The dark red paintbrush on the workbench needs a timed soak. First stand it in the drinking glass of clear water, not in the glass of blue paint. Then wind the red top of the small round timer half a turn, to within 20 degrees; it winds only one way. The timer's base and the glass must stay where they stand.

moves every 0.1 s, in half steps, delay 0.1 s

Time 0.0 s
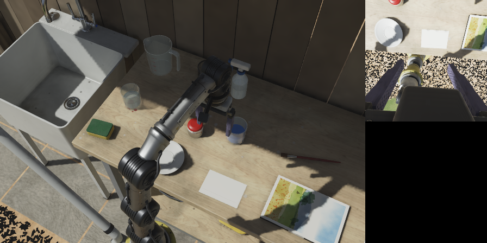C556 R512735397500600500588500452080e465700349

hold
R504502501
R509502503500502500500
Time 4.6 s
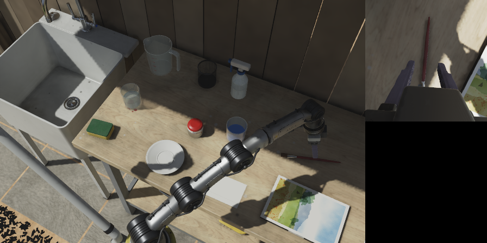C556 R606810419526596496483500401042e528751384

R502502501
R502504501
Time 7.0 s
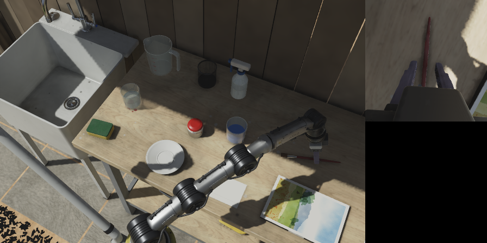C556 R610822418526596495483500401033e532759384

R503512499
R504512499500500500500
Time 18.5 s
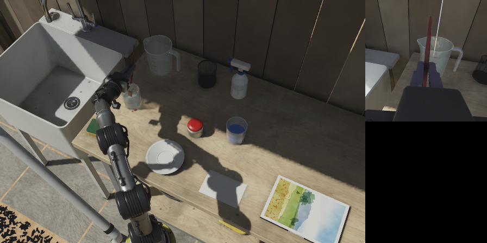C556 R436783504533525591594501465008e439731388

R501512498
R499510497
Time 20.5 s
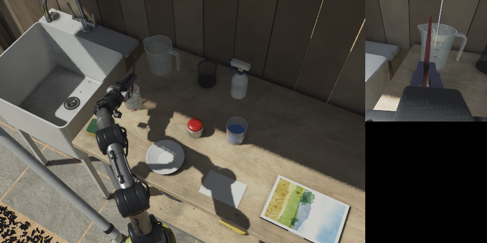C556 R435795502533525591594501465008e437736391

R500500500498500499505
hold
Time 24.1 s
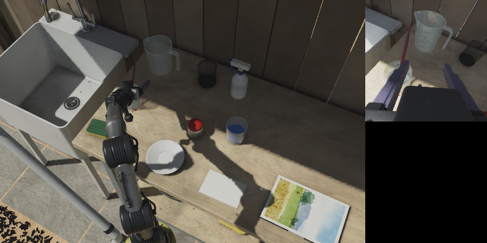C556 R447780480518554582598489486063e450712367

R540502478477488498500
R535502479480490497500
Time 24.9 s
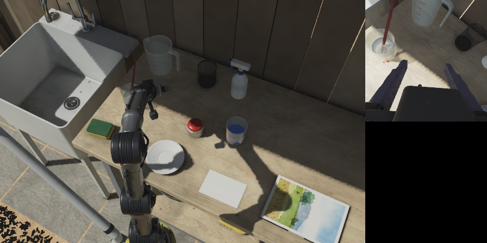C556 R463781470508577564599485507068e457703364

R546510479475486497503
R546514479475486497500
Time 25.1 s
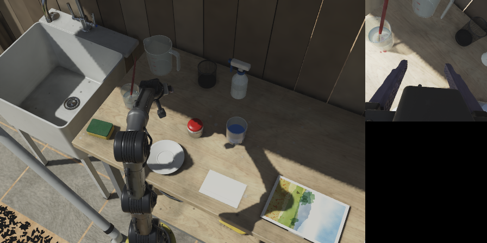C556 R468782468505582556598485513071e459703365

R547516477475486497500
R545518476475486497500
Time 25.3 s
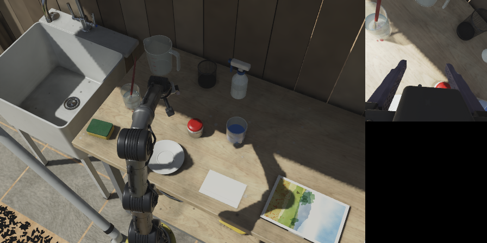C556 R472783466503586551597486518071e461703367

R544520478475486497504
R544522478476486495500
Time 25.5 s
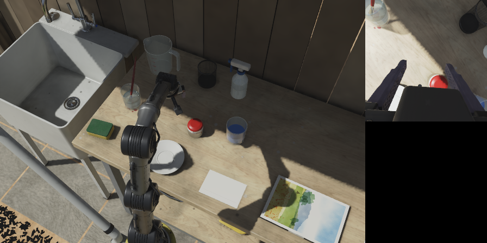C556 R478786463501591540596488527075e463704369

R544524478476486495500
R542528477475486497500
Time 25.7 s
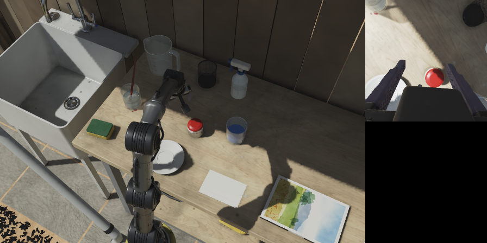C556 R483788460500595532594489533075e465705373

R540532478475486497503
R538532482475486497500
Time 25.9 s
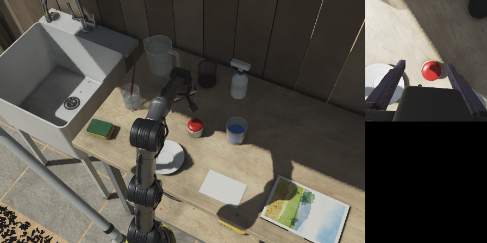C556 R488791458499597523592492539078e468707376

R538532484475488497500
R531534484478488496500
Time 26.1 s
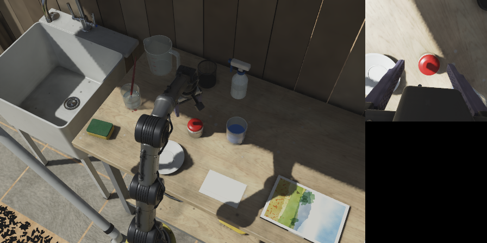C556 R491794456499599516590494543078e470709380

R524538487480488497500
R518536492486492497500
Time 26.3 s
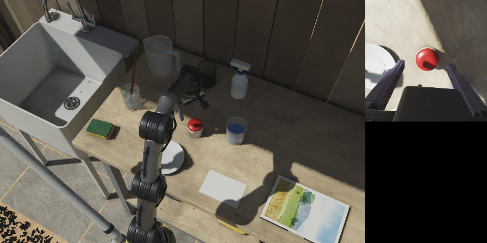C556 R495798454499600507588497548078e473712385

R512530496
R507522498
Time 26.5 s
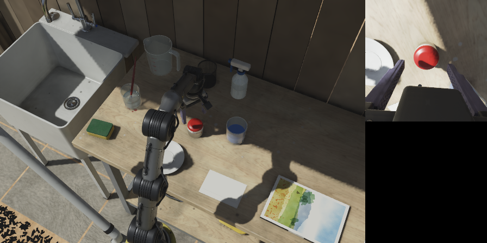C556 R497802453500600501586499551078e474714388

R504516499
hold
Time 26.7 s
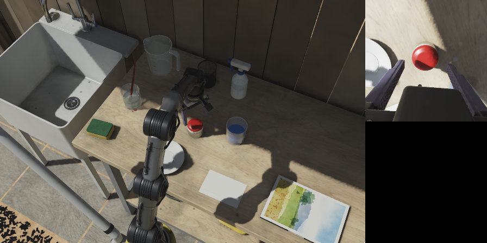C556 R498805453500600501586499551078e475715389

hold
hold
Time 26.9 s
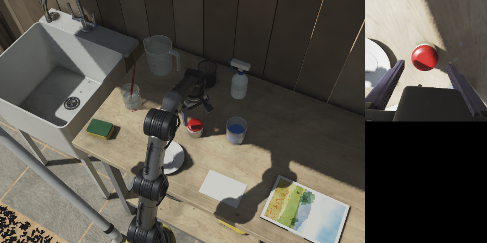C556 R498805453500600501586499551078e475715389

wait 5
R500502500
R500504500
R498508499
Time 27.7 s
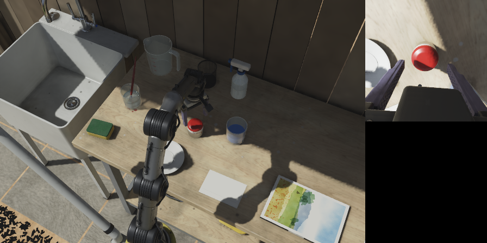C556 R498805453500600501586499551078e475715389

R498510499
R500512500
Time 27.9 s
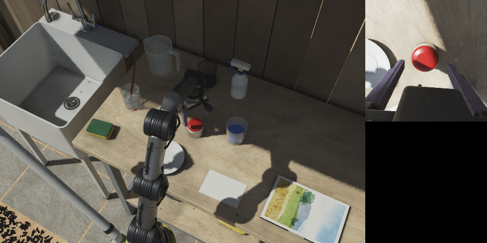C556 R498806453500600501586499551078e475715389

R500512500
R501510498499500502500
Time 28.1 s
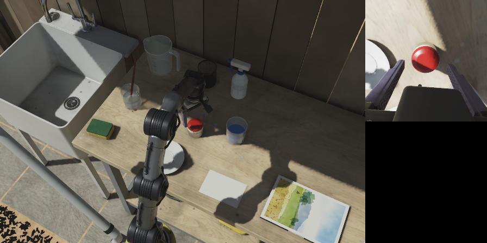C556 R498807453500600501586499551078e475716390

R500510500
R500512500
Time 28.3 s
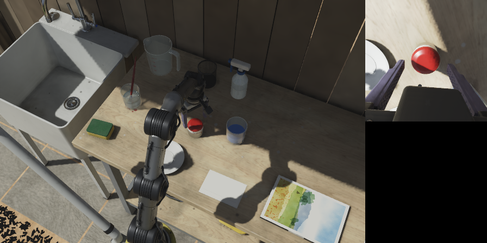C556 R498809453500600501586500551078e475716390

R500512500
R501512498
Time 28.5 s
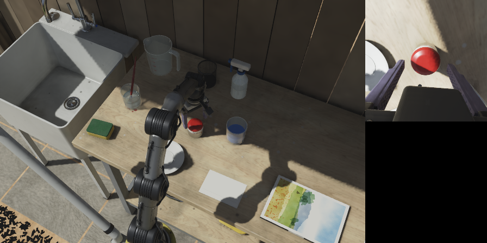C556 R498810453500600501586500551078e475716391

R501512498
R500510500
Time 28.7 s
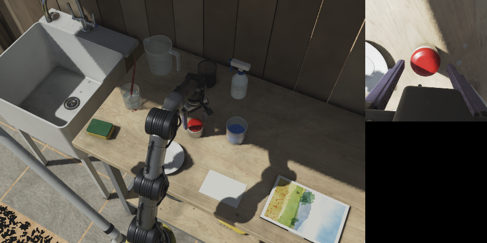C556 R498811453500600501586500551078e476717391

R500510500
R501512498498500499500
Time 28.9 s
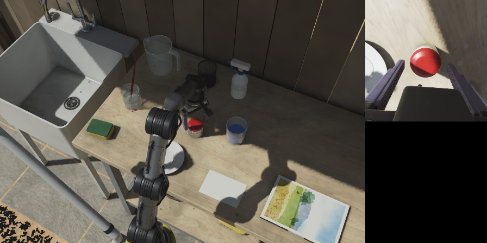C556 R498812453500600501586500551078e476717391

R501512498
R498510499
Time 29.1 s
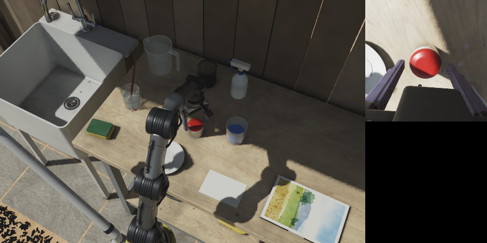C556 R498813453500600501586500551078e476717392

R498510499
R500510500
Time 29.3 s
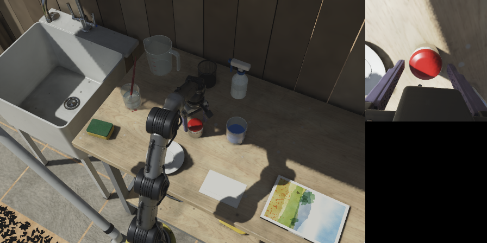C556 R498815452500600500586500551078e476718392

R500510500
R500510500
